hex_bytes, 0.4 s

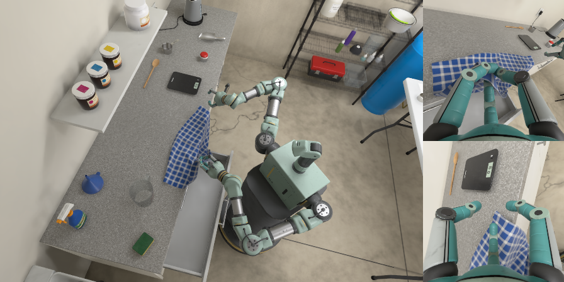R 142 1309 1095, -46 64 61, 55 75 -37, 51, tips 0 -33 147, 29 17 146, -29 17 147. L 84 1257 617, -62 34 71, 31 -72 62, 3, tips 0 7 146, 9 6 145, 8 -8 144. Camera 2348, 9 86 50, 99 -10 0

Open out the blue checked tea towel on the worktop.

8018037FB800800800A538008008008008008008008008007FF8007FB800800800B3B800800800800800800800800800
